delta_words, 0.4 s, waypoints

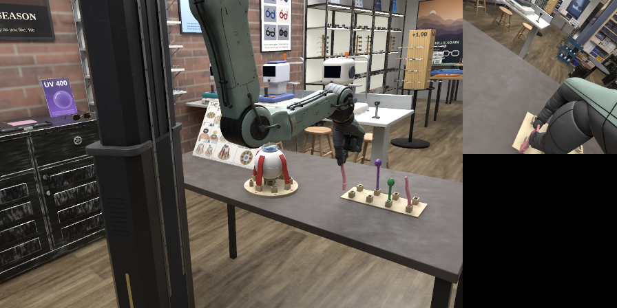R 365 367 1101, -4 100 4, 70 0 72, 1, tips 19 41 148, 22 67 151, 8 54 76, -13 51 68. Base. Camera 1314, -1 29 96, 100 4 0

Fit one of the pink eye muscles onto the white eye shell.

R up 1 near 1 tipaway 0 close 1t503515495i503485494m500500500r500499500 B413504450
